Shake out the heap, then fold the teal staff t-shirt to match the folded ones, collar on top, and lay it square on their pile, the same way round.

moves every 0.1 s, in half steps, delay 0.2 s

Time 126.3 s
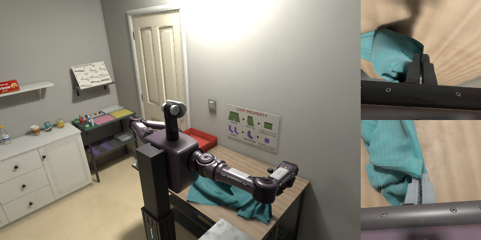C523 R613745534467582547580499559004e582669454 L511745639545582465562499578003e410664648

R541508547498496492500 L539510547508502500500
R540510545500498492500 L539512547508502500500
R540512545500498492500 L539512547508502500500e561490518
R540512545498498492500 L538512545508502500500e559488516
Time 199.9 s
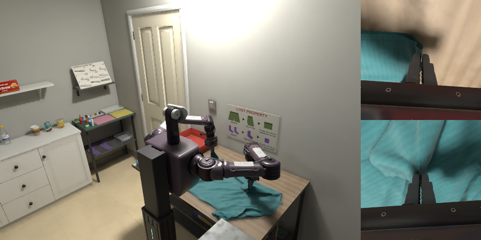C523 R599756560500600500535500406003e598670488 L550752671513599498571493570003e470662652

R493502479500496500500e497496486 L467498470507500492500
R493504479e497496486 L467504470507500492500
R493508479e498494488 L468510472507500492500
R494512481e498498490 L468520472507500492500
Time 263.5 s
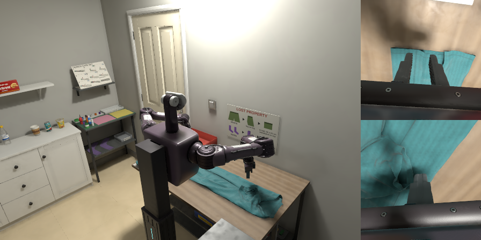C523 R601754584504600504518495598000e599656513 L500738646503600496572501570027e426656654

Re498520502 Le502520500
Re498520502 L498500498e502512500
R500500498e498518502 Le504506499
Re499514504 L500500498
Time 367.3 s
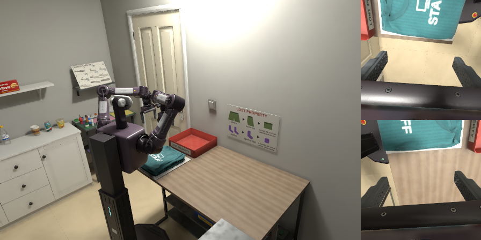C523 R464682653500600500572500569110e487609579 L427682692500600501428501430110e352610671

hold
hold
hold
hold
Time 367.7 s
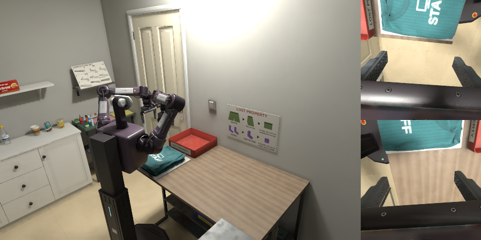C523 R464682653500600500572500569110e487609579 L427682692500600501428501430110e352610671

hold
hold
hold
hold
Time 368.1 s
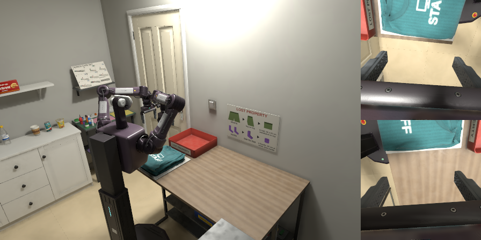C523 R464682653500600500572500569110e487609579 L427682692500600501428501430110e352610671

done
